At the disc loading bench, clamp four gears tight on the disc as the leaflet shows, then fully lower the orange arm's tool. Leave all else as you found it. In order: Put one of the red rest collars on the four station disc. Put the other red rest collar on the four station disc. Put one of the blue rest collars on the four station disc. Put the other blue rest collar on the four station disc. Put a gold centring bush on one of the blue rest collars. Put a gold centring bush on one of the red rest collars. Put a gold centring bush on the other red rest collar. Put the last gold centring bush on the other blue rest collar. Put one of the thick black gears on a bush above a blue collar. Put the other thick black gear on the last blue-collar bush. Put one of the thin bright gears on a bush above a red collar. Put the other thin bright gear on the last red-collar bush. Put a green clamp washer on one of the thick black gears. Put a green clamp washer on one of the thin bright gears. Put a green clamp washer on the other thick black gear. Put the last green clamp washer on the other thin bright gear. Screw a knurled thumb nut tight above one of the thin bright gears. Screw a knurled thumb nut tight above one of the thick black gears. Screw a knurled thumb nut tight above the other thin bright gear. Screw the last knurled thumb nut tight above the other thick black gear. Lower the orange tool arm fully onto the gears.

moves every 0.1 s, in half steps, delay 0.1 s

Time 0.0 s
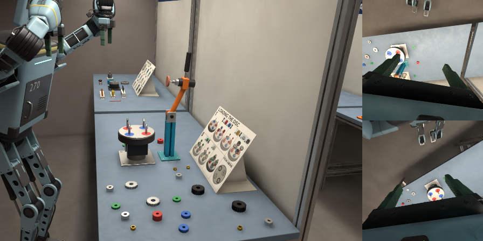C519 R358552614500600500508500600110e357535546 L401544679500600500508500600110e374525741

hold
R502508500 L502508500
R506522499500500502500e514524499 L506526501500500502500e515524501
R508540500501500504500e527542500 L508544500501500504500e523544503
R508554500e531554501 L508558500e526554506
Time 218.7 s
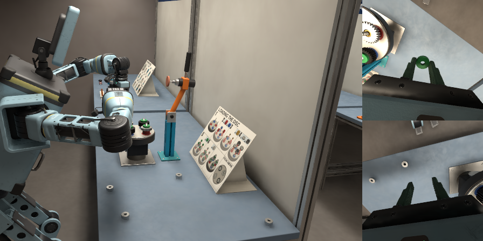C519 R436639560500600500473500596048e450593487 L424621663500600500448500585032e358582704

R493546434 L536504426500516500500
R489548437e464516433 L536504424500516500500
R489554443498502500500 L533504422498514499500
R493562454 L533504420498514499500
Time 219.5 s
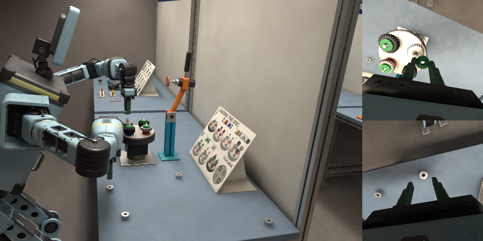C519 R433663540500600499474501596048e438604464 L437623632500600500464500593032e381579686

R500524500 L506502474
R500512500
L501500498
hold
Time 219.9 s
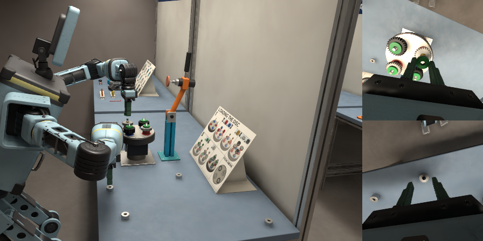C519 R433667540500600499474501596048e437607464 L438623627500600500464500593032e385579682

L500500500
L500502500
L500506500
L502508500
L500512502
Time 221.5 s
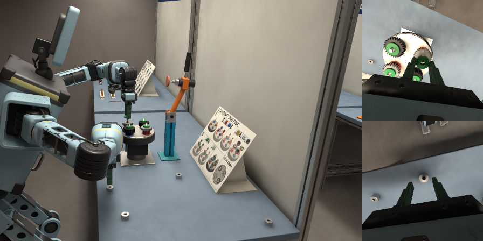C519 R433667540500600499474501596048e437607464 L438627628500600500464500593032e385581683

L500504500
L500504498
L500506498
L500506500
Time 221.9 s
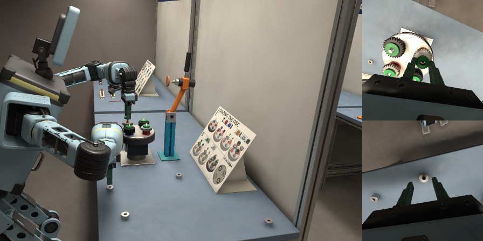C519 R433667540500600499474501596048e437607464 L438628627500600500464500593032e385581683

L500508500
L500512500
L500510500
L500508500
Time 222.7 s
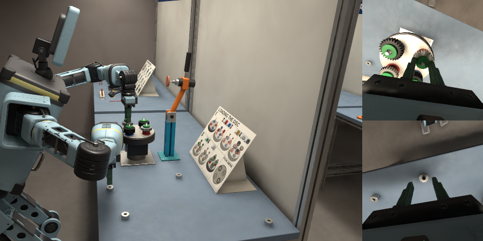C519 R433667540500600499474501596048e437607464 L438631628500600500464500593032e385583683

L500504500
L502504500
hold
L502504500
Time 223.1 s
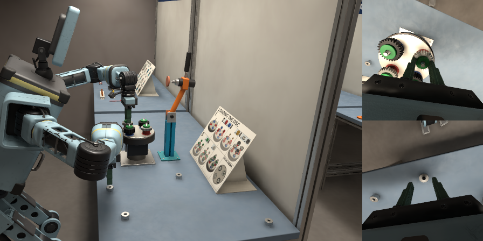C519 R433667540500600499474501596048e437607464 L438632628500600500464500593032e385584683

hold
hold
L500500500
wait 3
R500506502500500500503 L502500500500500500516
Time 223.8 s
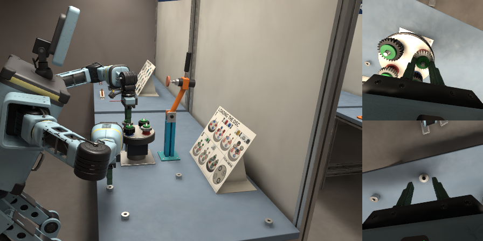C519 R433667540500600499474501596048e437607464 L438632628500600500464500593032e385584683

R499512504500500502497 L502498500
R499518504 L500488502
R500522502502500500493 L497472505
R500528502 L490456517500502500500
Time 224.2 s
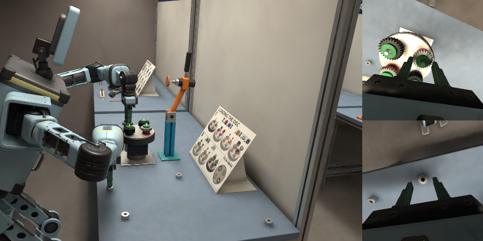C519 R433670541499600500474500596051e438608464 L438631628500600500464500593048e385584683

R499530502 L479450532
R499526502 L466462555500504500500
R500520500 L453478573500504500500
R502514501 L447488580500504500500
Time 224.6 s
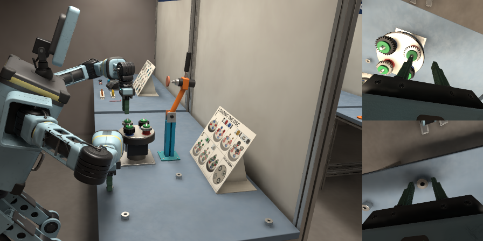C519 R432676541499600500474500596044e438610465 L432622637500600500466500594048e380580688

R500510502 L447492580500504500500e428502554
L445496583500504500500
R500502500500500500503 L443496583500504500500
L445494581500504502500
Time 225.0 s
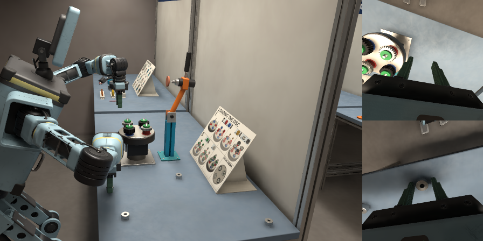C519 R433678541500600500474500596045e438612465 L421620655501600500469501595048e364581701

R500500500500500500495 L449494580500504502500
L452496577500504500500e424506528
L452498577500504500500
L456496568500504500500
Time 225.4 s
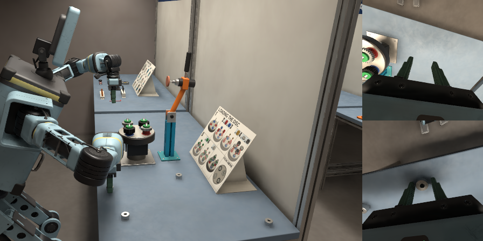C519 R433678541500600500474499596042e438612465 L410619672501600499472501596048e347584709

L464496558
L473498543
L482500529
L491500514
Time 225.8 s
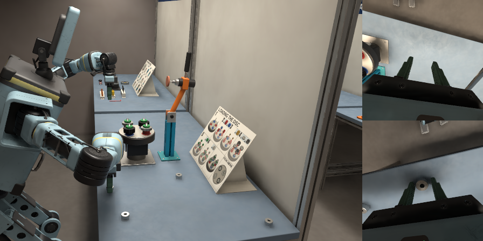C519 R433678541500600500474500596042e438612465 L403619683501600499473501596048e335586712

hold
hold
hold
R500500500500500500493
hold
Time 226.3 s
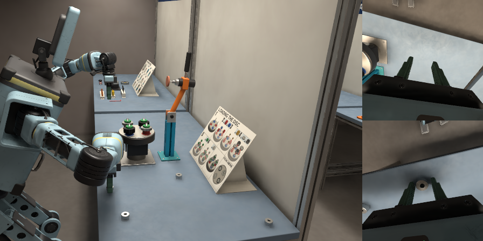C519 R433678541500600500474500596042e438612465 L402619684501600499473501596048e333587712

hold
hold
R500500500500500500465
hold
hold
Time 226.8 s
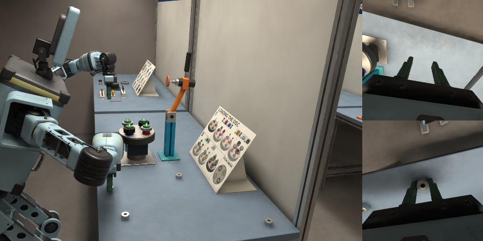C519 R433678541500600500474500596029e438612465 L402619684501600499473501596048e333587712

hold
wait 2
R500486500
R500468500
R501446498
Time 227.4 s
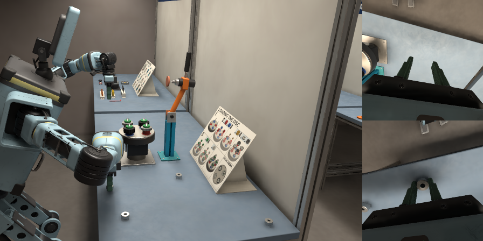C519 R433676541500600500474499596029e438611465 L402619684501600499473501596048e334587712

R501430498e501464496
R501420504
R500414510
R499416521
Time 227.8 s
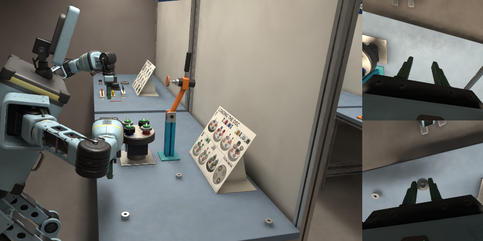C519 R433660542500600501474499596029e438605464 L402619684501600500473501596048e333586712

R500418533
R502424545
R503428555e535462564
R503436565
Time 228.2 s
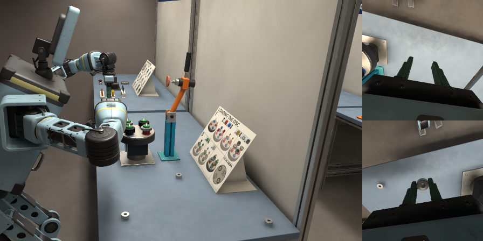C519 R433643550500600500474500596029e443598472 L402619684501600500473501596048e333586712

R503442573
R504448577
R504452579
R505456581e516466587
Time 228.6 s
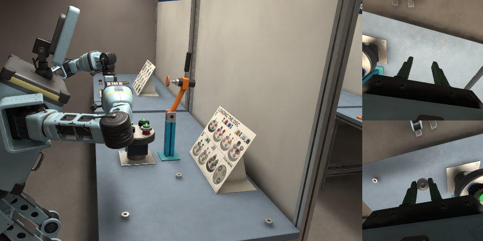C519 R434631565499600500474500596029e451591489 L402619684501600500473501596048e333586712

R503462583
R504470587
R506476589
R504484589
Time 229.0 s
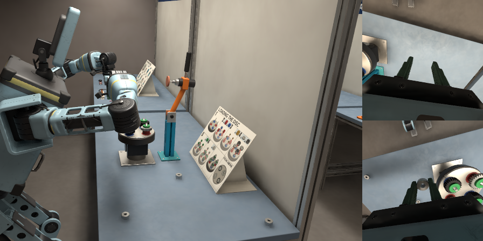C519 R435623584499600500474500596029e454585508 L402619684501600500473501596048e334587712

R503490590
R503496592e487486583
R505498591
R507502591
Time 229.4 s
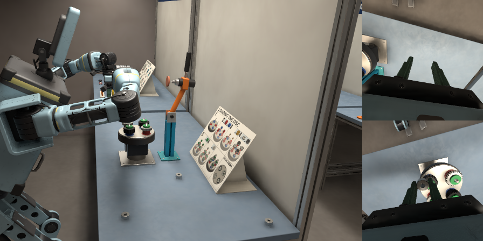C519 R436621604499600500474500596029e452582527 L402619684501600500473501596048e334587712

R506506589
R504506577
R503506565
R503504549501498498500
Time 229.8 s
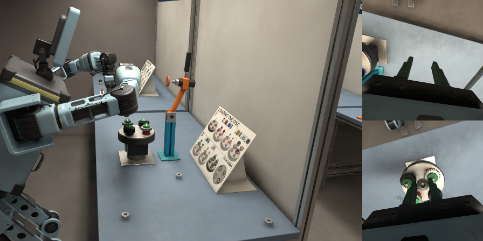C519 R437622621499600500474500596029e447581545 L402619684501600500473501596048e334587712

R501502533
R502500516
hold
hold
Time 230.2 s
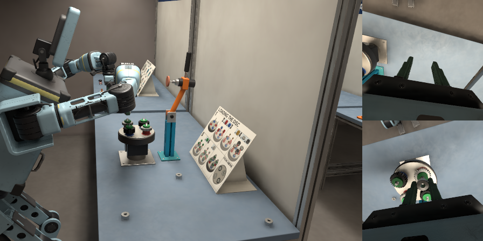C519 R437622628500600500473500596029e444581552 L402619684501600499473501596048e334587712

hold
R500502500500494500500
R500502500500488500500
R500502500500480500500
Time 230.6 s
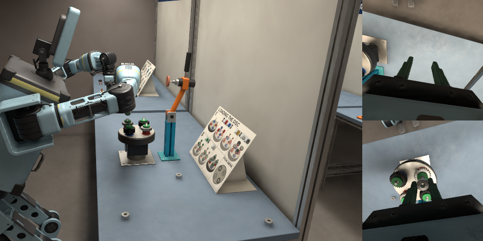C519 R437622627500600500470500595029e444582552 L402619684501600499473501596048e334587712

R500504500500474500500
R500504500500470500500
R500504500500466500500
R500504500500464500500
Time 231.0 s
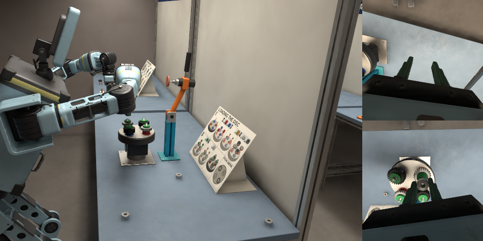C519 R437623628500600500451500587029e444583552 L402619684501600499473501596048e334587712

R500504500500464500500
R500504500500464500500
R500504498500464500500
R500504498500464500500
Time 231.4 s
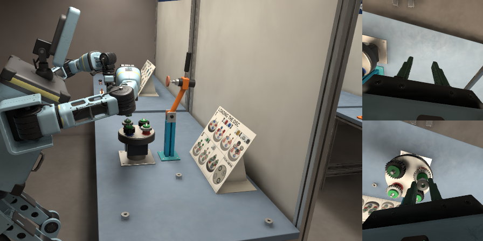C519 R437624628500600501430500571029e444584552 L402619684501600499473501596048e334587712

R500504500498466500500
R500504500498466500500
R500504500500464500500
R500502500500464500500
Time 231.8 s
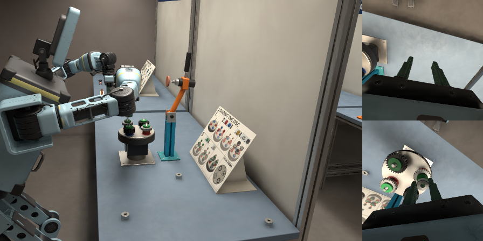C519 R437625627500600500413500550029e444585552 L402619684501600499473501596048e334587712

R500502500500466500500
R500502500500478500500
R500502500500488500500
R500502500
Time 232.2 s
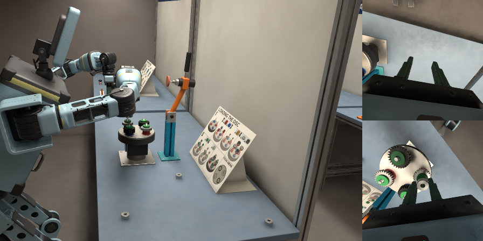C519 R437626627500600500405500531029e445586552 L402619684501600499473501596048e334587712

R500502500
hold
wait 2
R500502500
R500504500
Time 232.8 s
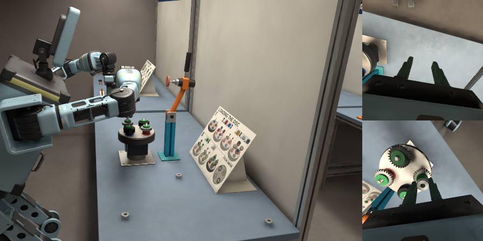C519 R437626627500600500405500530029e445586552 L402619684501600499473501596048e334587712

R500506498
R500506498
R500506500
R500504500
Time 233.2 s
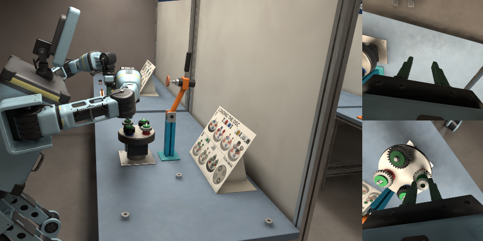C519 R437627627500600500405500530029e445587552 L402619684501600499473501596048e334587712

R500504500
R500504500
hold
L500500500
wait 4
R500504500500510500500
R500504500500528500500
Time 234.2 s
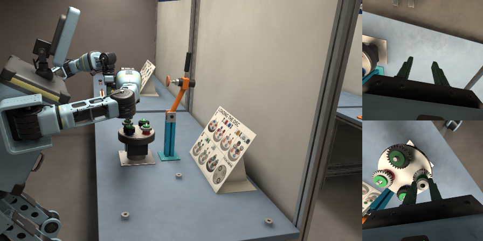C519 R437628627500600500405500530029e445587552 L402619684501600499473501596048e334587712

R500504500500550500500
R500504500500568500500
R500504500500578500500
R500504500500582500500
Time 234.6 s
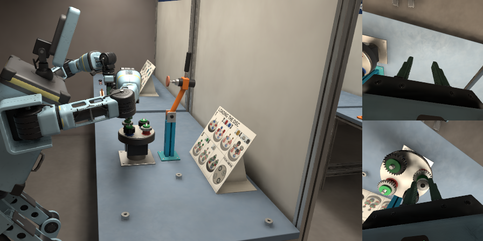C519 R437628627500600500420500560029e445587552 L402619684501600499473501596048e334587712

R500504500500582500500
R500504500500582500500
R502504500500582500500
R502504500500582500500
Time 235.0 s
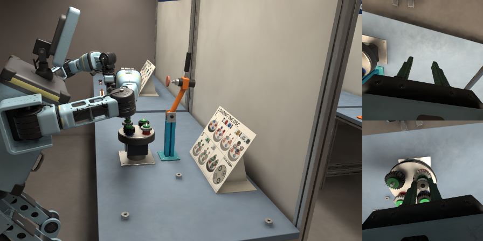C519 R437628627500600500468500595029e445586552 L402619684501600499473501596048e334587712

R501504498500584500500
R501504498500584500500
R501504498500582500500
R501504498500582500500
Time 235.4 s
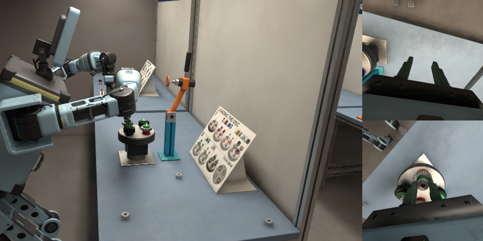C519 R437628628500600500528500596029e445585551 L402619684501600499473501596048e334587712

R501504498498582500500
R501504498498582500500
R501504496500584500500
R501504496498584500500
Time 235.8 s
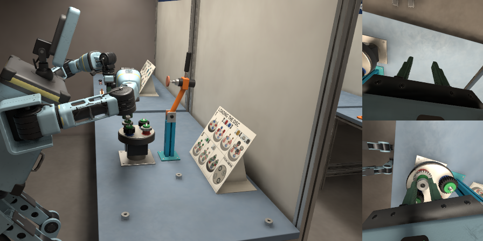C519 R437628628500600500577500564029e445584551 L402619684501600499473501596048e334587712

R501504496498582500500
R499504496498582500500
R499504496498582500500
R499504496498582500500
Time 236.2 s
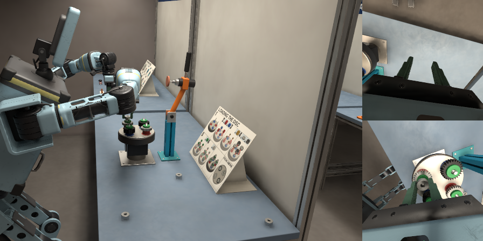C519 R437628628500600501600500508029e445583551 L402619684501600499473501596048e334587712

R499504496499584502500
R499504496499582502500
R499504496498582500500
R497504497498584500500
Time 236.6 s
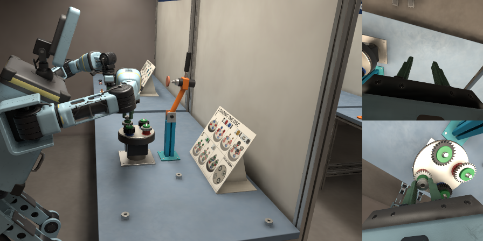C519 R438628628500600501586500450029e444582551 L402619684501600499473501596048e334587712

R497504497499582502500
R497506497499582502500
R497504497499582502500
R497504497499582502500
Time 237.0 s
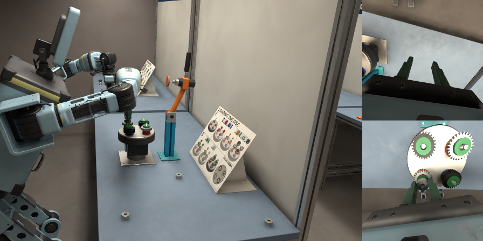C519 R438628628500600500542500409029e444580551 L402619684501600499473501596048e334587712

R497504497499582502500
R497504497498582500500
R498504499498582500500
R498504499500576500500
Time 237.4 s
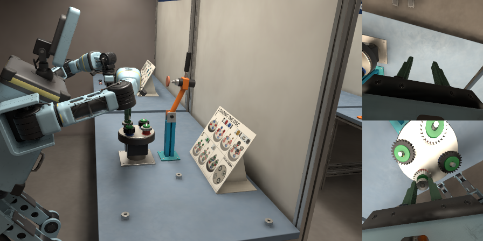C519 R438628627500600500482500402029e444579550 L402619684501600499473501596048e334587712

R498504499500562500500
R498504499499544502500
R498504499499524502500
hold
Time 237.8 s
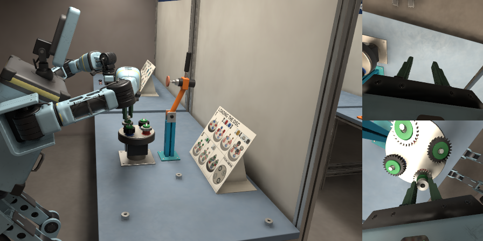C519 R438628627500600500441500419029e444577550 L402619684501600499473501596048e334587712

hold
R498504499500500500505
hold
hold
